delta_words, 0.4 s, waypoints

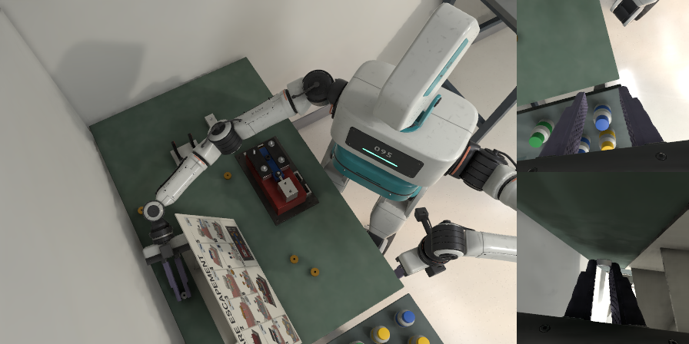R -233 1268 201, 33 41 -85, 93 0 36, 18. L 375 1110 239, -1 100 -1, 93 1 37, 45. Base. Camera 2118, -1 91 42, 100 1 0

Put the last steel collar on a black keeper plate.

R left 40 up 48 away 146 tipaway 5 ccw 1 tipleft 2 close 18 L right 0 B500500500
